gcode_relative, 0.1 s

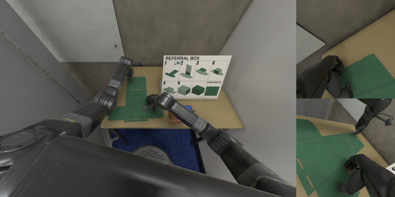R 405 83 815, -3 1 -100, 76 65 -2, 56, tips 17 11 124, 21 82 125, 4 83 125, -12 84 122, -27 86 109. L 631 303 820, -14 -7 -99, -90 -42 16, 29, tips 16 -17 107, 16 -78 107, 6 -44 75, -10 -40 66, -21 -39 60. Base. Head 14 55. Camera 68 19 1421, 54 14 -83, 24 -97 0

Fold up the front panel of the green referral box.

T1 G91 G1 X0.0 Y-0.6 Z-0.1 A-0.1 B0.0 C1.1 S58.4
T1 M100 (thumb) -1.1 0.4 0.0
T1 M100 (middle) -0.1 0.7 0.9
T2 G91 G1 X0.0 Y0.0 Z0.0 A0.0 B0.0 C0.0 S28.8
